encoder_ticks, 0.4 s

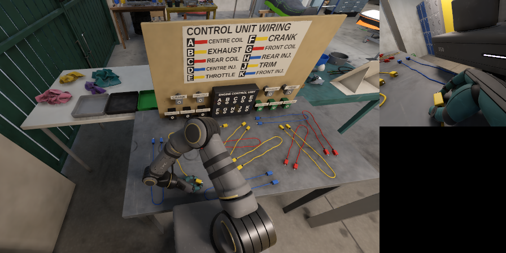R joints -12 63 38 110 128 -96 80, 283 72 9, 41 -71 -57, -87 -50 0, 13, tips 14 23 104, 13 59 105, 6 37 57. Torso joints 586. Base. Head -8 49. Camera 16 148 706, 65 -9 -75, -14 -99 0
1909,2764,2480,3302,3509,953,2956,13,14,23,104,13,59,105,6,37,57,586,0,0,2048,1956,2605

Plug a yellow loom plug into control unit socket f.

1956,2674,2505,3343,3516,929,2900,11,13,23,104,13,58,105,6,37,55,586,0,0,2048,1956,2605
